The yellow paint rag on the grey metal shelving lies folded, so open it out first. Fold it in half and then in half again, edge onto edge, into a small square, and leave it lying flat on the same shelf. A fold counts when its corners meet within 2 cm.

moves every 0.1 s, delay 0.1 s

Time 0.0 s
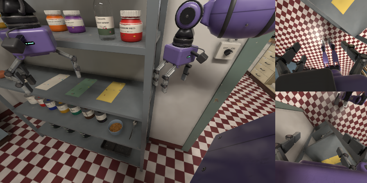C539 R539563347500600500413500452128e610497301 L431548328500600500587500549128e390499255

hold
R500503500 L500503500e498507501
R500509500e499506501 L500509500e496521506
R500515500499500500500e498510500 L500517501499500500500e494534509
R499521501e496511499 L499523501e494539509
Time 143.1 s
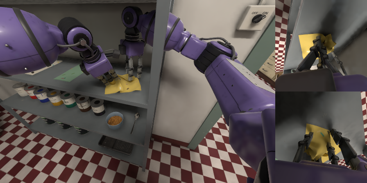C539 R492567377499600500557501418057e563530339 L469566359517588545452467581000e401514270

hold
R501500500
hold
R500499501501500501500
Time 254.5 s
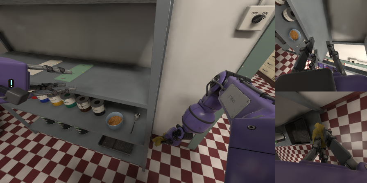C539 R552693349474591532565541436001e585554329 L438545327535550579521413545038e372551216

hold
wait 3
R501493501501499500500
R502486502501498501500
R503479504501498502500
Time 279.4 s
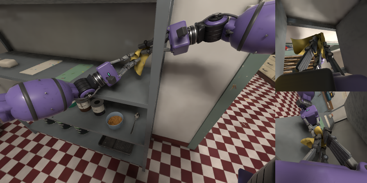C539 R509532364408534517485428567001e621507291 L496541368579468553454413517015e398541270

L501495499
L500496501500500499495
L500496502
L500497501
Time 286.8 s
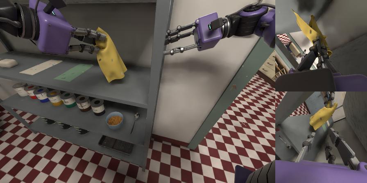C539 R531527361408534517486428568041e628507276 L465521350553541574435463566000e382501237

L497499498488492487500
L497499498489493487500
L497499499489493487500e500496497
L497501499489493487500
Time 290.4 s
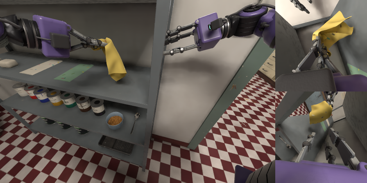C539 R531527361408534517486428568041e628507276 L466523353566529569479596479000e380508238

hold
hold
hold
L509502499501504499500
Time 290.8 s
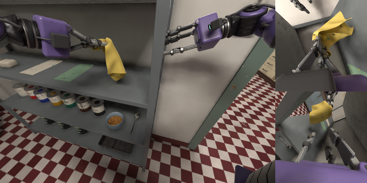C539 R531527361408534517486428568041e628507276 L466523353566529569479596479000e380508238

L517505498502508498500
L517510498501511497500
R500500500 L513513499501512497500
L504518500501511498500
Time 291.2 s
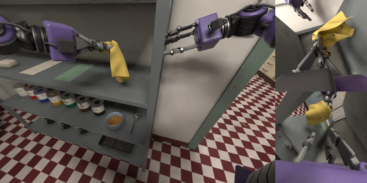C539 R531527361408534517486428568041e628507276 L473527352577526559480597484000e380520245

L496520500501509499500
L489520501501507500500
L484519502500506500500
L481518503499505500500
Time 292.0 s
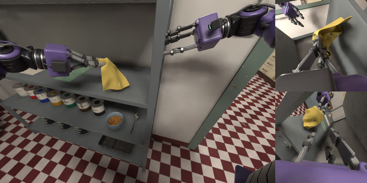C539 R531527361408534517486428568041e628507276 L460543353586527544476596488000e381539247

L484514502500503501500
L491508501
hold
hold
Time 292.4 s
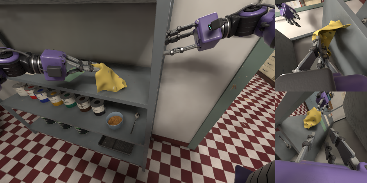C539 R531527361408534517486428568041e628507276 L456547354587527542475596488000e381542247

hold
hold
hold
hold
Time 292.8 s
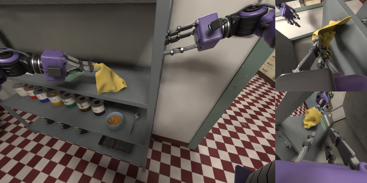C539 R531527361408534517486428568041e628507276 L456547354586527542475596488000e381542247

hold
hold
hold
hold
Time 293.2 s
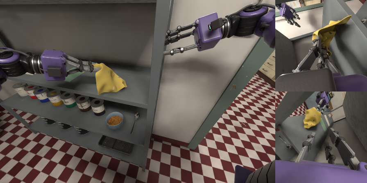C539 R531527361408534517486428568041e628507276 L456547354586527542475596488000e381542247

hold
hold
hold
L495506503499499500500
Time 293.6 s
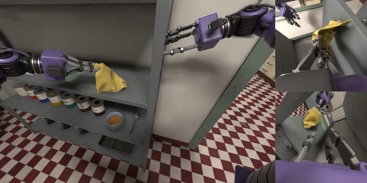C539 R531527361408534517486428568041e628507276 L455547354586528542475596488000e381542247

L490512506499498501500
L488515506499497501500
L487515506500497501500
L487515506500497501500
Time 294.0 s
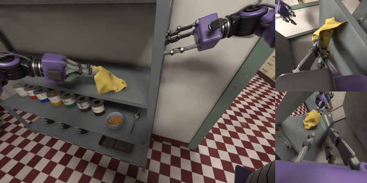C539 R531527361408534517486428568041e628507276 L451553357584529545474596486000e381544247

L487515507499497501500
L488516507499496502500
L489517506499496502500e499499498
L489517505498495502500e498498497
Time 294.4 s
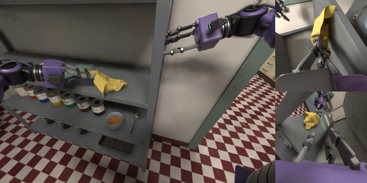C539 R531527361408534517486428568041e628507276 L445560359581532549473595484000e381545246

L490517505498494503500
L492517505499495503500
L493513504499496502500
L496508502499497501500
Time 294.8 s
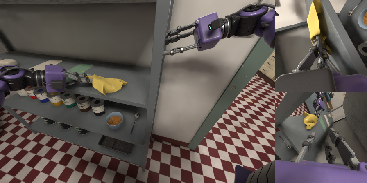C539 R531527361408534517486428568041e628507276 L442567362576535554471594480000e381545245

hold
hold
hold
R498503500495501500496
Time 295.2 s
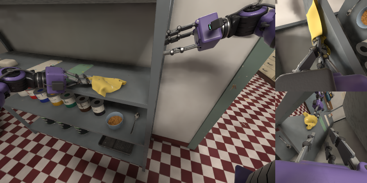C539 R531527361408534517486428568041e628507276 L441568362576536555471593479000e380545245

R495505500489502500492
R492506500485504500500
R491506501483505500487
R491507500482505499500
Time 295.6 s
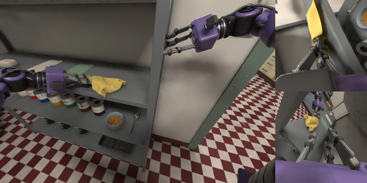C539 R528529361408537514490444582027e626505279 L441568362576536555471593479000e380545245

R491507500482504499495
R491508500482504500500
R491508500482505500495
R491507500482505500500
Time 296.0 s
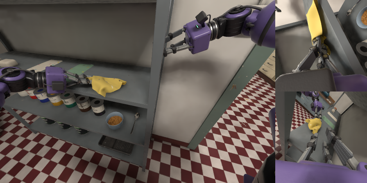C539 R524532361409541509495469595017e624503283 L441568362575536555471593479000e380545245

R491506500482505500496
R491507500482505500500
R490507500482505500496
R488508500482505499500
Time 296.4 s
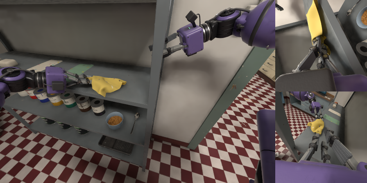C539 R519535361410543504503496600009e621502288 L441568362575536555471593479000e380545245

R484509499482505498500
R479511498482505497500
R474512497482505497500 L500500501
R472513497483505497500 L502500504500498500500
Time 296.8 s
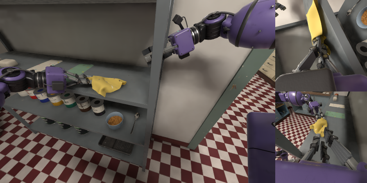C539 R510540360412547498511524596009e618504296 L441568362575536555471593479000e380545245

R472513497483505496503 L505500506500495500500
R472512497482505496503 L507500507500494500500
R472512497482506496503 L506499508500493500500
R472513498483506496503 L506500508500493500500
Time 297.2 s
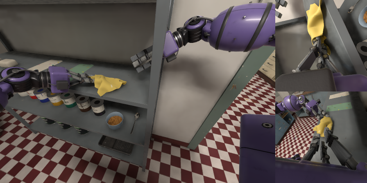C539 R498546358415551491520548585012e612509306 L444568365571536561473593476000e380543245

R472512498483505496488 L505500508500493500500
R473512497483505496500 L506500508500494500500
R473512497483506497500e482513521 L505500507500494500500
R477510497485505497500e484510517
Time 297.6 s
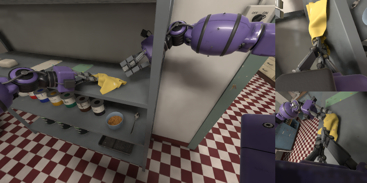C539 R486551357417553484530567568000e604517316 L447568368564536568475593474000e381540246

R482508498489504497500e486505513 L500499501
R490505498494502499500e492502507
Re498502502
R501500500500500500500
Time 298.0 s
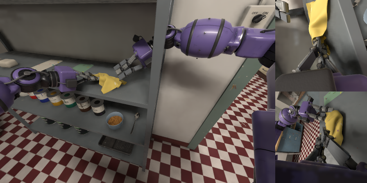C539 R481554357417553481533573559000e601518320 L447568369564536568475593474000e381539247

hold
L500500500
hold
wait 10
R498501500
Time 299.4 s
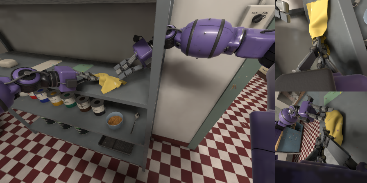C539 R481553357417553481533573559000e601518320 L447568369564536568475593474000e381539247

R492503499
R485506498
R480508497500500499500
R478509497
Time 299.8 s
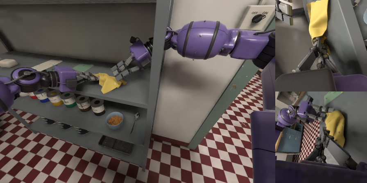C539 R475556356418554481534573559000e597521323 L447568369564536568475593474000e381539247

R478509496
R479510496
R481512497500501499500
R483513498
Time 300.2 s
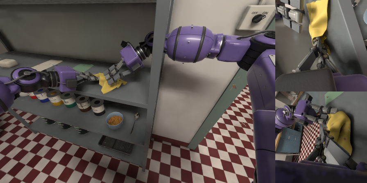C539 R466560354418554481535573559000e591524328 L447568369564536568475593474000e381539247

R488514497
R494514498
R498509499
hold
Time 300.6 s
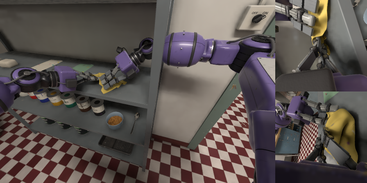C539 R462566354418555481535572559000e589526329 L447568369564536568475593474000e381539247

hold
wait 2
R500502500
R500503500
R500503500
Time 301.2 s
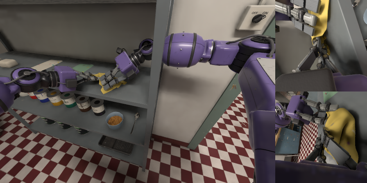C539 R462566354418555482535572559000e589526329 L447568369564536568475593474000e381539247

R500503500
hold
R500502500
R500502500
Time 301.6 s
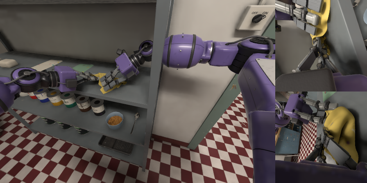C539 R462567354418555482535572559000e589527329 L447568369564536568475593474000e381539247

R500503500
hold
R500502500
R500503500
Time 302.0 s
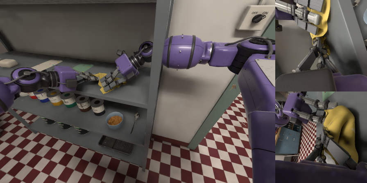C539 R462568354418555482535573559000e589527329 L447568369564536568475593474000e381539247

hold
hold
hold
R500502500
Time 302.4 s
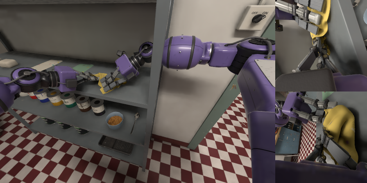C539 R462569354418555482535573559000e589527329 L447568369564536568475593474000e381539247

hold
R502502501 L496501498500503500500
R505501501 L492501495500507500500
R506500501 L489501493500508500500
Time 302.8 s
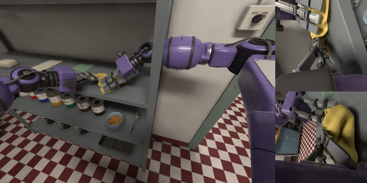C539 R463569354418555481535573559000e589528329 L445568368566536566474593475000e381542246

R506500501 L489500493500509500500
R506500501 L490500493500509500500
R506500502 L490500493500509500500
R505500501 L490500492500509500500
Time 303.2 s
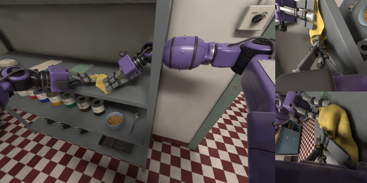C539 R466569354418555482535572559000e591527328 L440568364575536555471593479000e381546246

R505500501 L491501492500509500500
R506500501 L492501492500509500500
R506501502 L493501491500509499500
R506501501 L493501491500508500500
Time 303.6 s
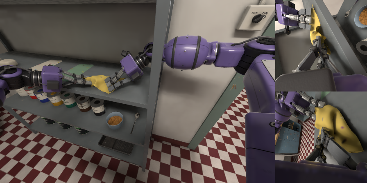C539 R468569355418555482535573559000e593527327 L437568361581536546469593483000e383547248

R506500501 L493501491499508500500
R506500501 L493500491499509500500
R505500501 L493501491500509500500
R503501501 L494501492500508500500
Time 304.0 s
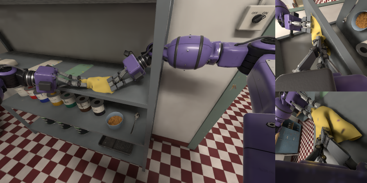C539 R471569355418555482535573559000e595526326 L433568357587536535467593487000e384548251

L495500493500507500500
L497500496500505500500
hold
hold
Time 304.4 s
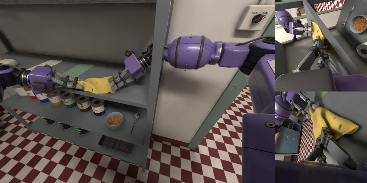C539 R471569355418555482535573559000e595526326 L432568354589536527466593490000e386548254

hold
R500500500
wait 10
R499500497500499500500 L499500498
R499501495500498500500 L498500496
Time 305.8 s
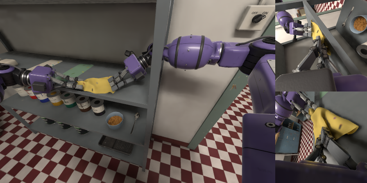C539 R471569355418555481535573559000e595526326 L432568354589536527466593490000e386548253

R498501494500497500500e498497501 L497500494500501500500e498501497
R498501494500497500500 L497500494e498500498
R498500494501498500500 L497500495500501500500e498499498
R499501494501498500500 L497500495500501500500e498499497
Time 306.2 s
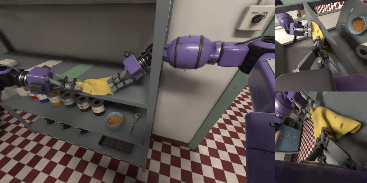C539 R470570353419555478533573561000e594525326 L430569352590536526466593490000e385548252

R499501494500498500500 L498500494500501500500
R498501494500497500500 L497501494500501500500
R498501494500497500500 L497501495500501500500
R499500495500498500500 L497500495500501500500
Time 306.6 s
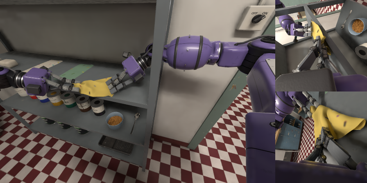C539 R470570350420555475530572562000e593526326 L429569349590536525466593491000e384548250

R499500497
hold
hold
hold
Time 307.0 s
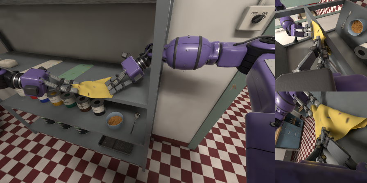C539 R469570349420555474530572562000e593526327 L428569348590536525465593491000e383548249

hold
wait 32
R500502500
L500500500500500500514
L499498500
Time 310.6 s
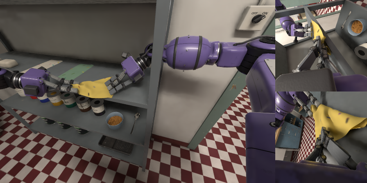C539 R470570349420555474530572562000e593526327 L428569348590536525465593491000e383548249

L498496500500500500526
L498495499
L498496499499500500530
L497497499
